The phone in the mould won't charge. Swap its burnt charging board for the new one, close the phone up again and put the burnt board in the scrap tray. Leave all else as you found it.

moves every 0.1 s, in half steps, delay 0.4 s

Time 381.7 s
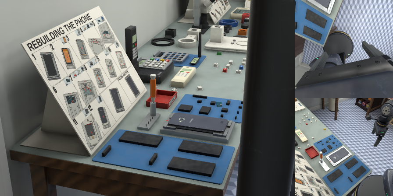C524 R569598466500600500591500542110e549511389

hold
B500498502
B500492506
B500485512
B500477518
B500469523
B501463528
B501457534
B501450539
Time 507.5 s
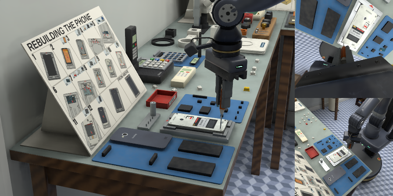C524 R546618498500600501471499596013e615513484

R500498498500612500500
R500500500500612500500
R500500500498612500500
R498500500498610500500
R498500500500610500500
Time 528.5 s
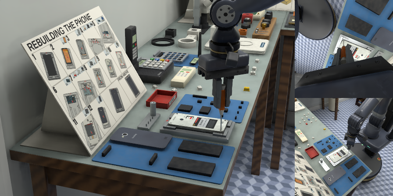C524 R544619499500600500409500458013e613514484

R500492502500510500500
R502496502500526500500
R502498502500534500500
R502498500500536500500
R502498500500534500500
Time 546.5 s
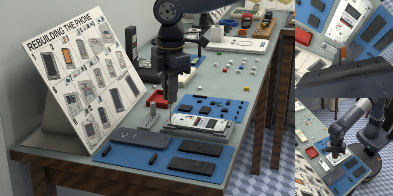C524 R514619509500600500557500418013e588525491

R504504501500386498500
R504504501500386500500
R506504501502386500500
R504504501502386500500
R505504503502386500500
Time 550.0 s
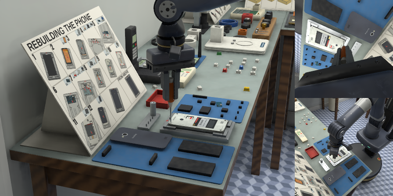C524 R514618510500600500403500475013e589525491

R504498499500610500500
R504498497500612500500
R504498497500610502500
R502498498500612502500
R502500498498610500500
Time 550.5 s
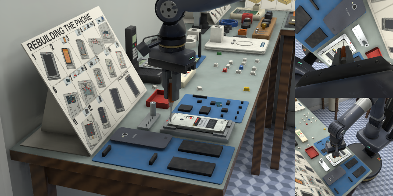C524 R515618510500600500430500571013e589524491

R500500498498610500500
R500498498500612500500
R500498498500612500500
R502498498500610500500
R500498498500610500500
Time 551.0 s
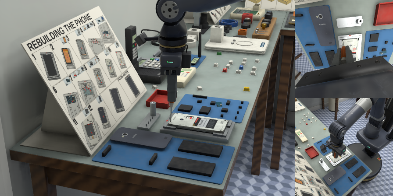C524 R515618510500600500526500596013e590524491

R500498498500610500500
R498500500500610502500
R498500500500612502500
R500498500500612500500
R500498500498612500500
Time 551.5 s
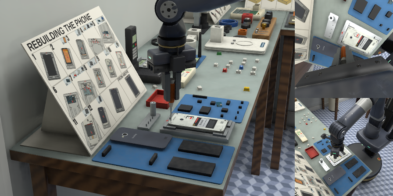C524 R515618509500600500597500525013e589524491

R498500502500610500500
R499500504500610500500
R499498504500612500500
R501498504500604500500
R502504502500564500500
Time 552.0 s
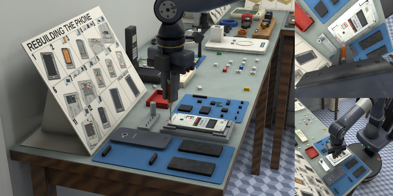C524 R514618509500600500570500429013e589525491

R502508502500514500500
R502506500500456500500
R502504498500412502500
R504504497500392502500
R504504497500386500500
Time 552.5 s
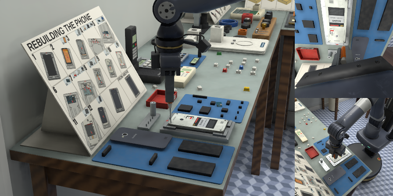C524 R513619510500600500497500400013e588525491

R504504499500386500500
R504504499500386500500
R504504499500386500500
R504504499502386500500
R504504501502388500500
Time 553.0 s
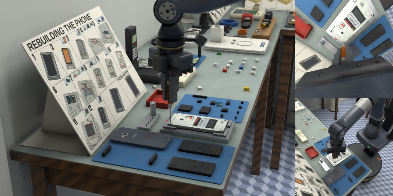C524 R514619509500600500573500432013e589525491

R504504501500386500500
R505504503500386500500
R505504503500386500500
R503504504500388500500
R503504504500386500500
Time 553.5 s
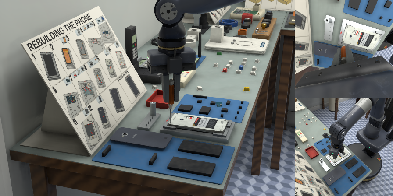C524 R514619509500600500596500529013e589525491

R503504505502386502500
R503504505502386502500
R501504506502388500500
R499504506502386500500
R499504504500386500500
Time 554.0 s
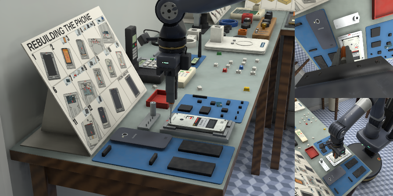C524 R515619509500600500523500597013e589524491

R499504504500388500500
R498504502502386502500
R498504502502386502500
R498504500500386500500
R498504500500386500500
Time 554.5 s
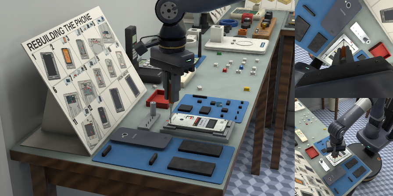C524 R515619510500600499428500569013e589525491

R500504498500386502500
R500504498500386502500
R500504498500386500500
R500504498500394500500
R502504500500434500500
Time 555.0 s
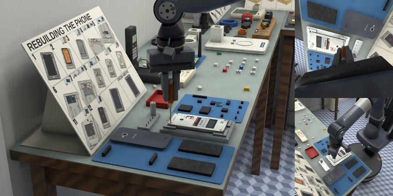C524 R514619510500600500404500471013e589525491

R502504500500474500500
hold
hold
R502498500
R504494499500508500500
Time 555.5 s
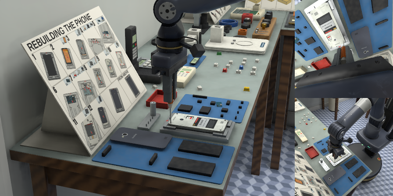C524 R514619510500600500455500411013e588525491

R504494501500546500500
R504496501500588500500
R502498502500606500500
R504498501500608500500
R505500503500612500500
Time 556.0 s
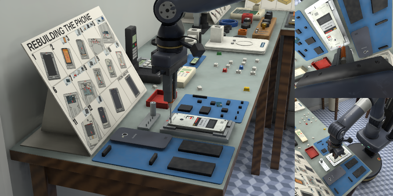C524 R514618510500600500450500414013e589525491

R504500501500612500500
R504500501500610500500
R504498499500610500500
R504498499500612500500
R504498499500612500500
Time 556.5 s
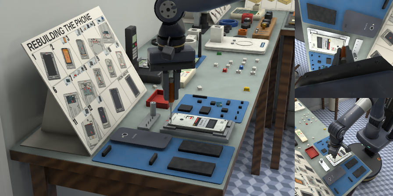C524 R515618510500600500400500496013e589525491

R504498497500610502500
R502498498500612502500
R502498498498612500500
R502498498498610500500
R502498500500610500500
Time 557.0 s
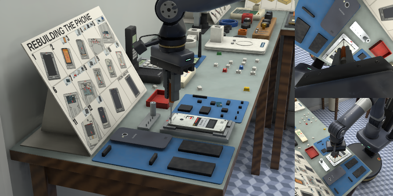C524 R515618510500600500446500584013e589524491

R500498500500612500500
R500500500500610500500
R500500498500610500500
R500498498500612500500
R500498500500612500500
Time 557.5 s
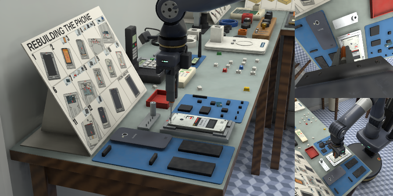C524 R515618509500600500546500589013e590524491

R500498500500612502500
R500500500500612502500
R498500500500610500500
R498500502500612500500
R498498502500612500500
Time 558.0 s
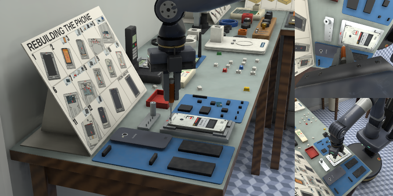C524 R515618509500600500600500505013e589524491

R500498502500612500500
R500498502500610500500
R503500504500602502500
R502504502500564502500
R502508500500516500500
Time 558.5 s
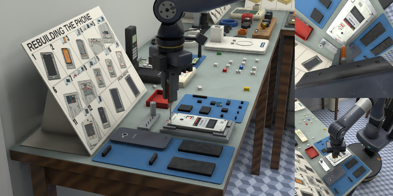C524 R514618509500600500554500416013e589525491

R502506500500458500500
R504504497500412500500
R504504497500390500500
R504504497500386498500
R504504499500386498500
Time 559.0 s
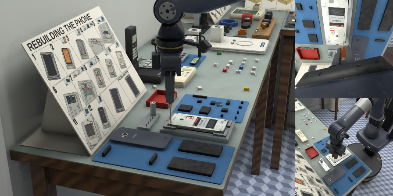C524 R514619510500600500502500400013e589525491

R506504499500386500500
R506504501500386500500
R506504501502388498500
R506504501502386498500
R506504501502388500500
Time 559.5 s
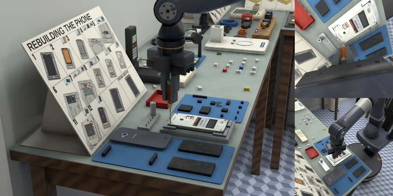C524 R514619509500600500586500448013e589525491

R505504503500388498500
R505504503502386498500
R505504503502386500500
R505504505502386500500
R503504505502386498500
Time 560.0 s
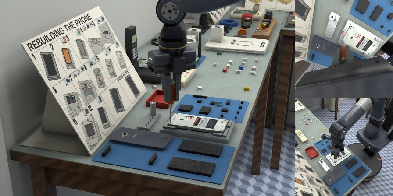C524 R515619509499600500588501548013e590524491

R501504504502386500500
R501504504502386500500
R501504504500386500500
R501504504500388500500
R500504502502386500500
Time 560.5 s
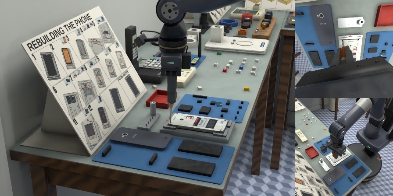C524 R515619510500600500503500600013e590524491

R500504502502386500500
R498504502500386500500
R498506502500386500500
R498506502500388500500
R500504500500388502500
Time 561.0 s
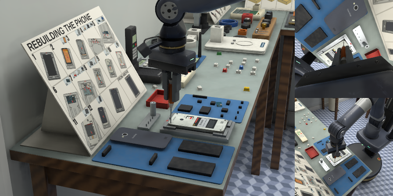C524 R515619510500600500415500552013e589524491

R500504500500386502500
R500504498500386500500
R500504498500396500500
R500504500500434500500
hold
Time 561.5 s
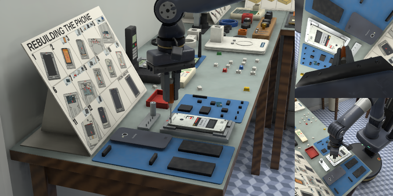C524 R514619510500600500412500452013e589525491

R502504500500494500500
hold
hold
R502498502
R502494502500506500500
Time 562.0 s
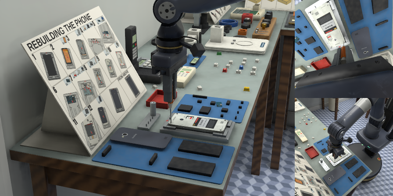C524 R514619510500600500455500411013e588525491

R502494502500546500500
R502496502500588500500
R502498502500606500500
R504498501500610500500
R504498501500610500500
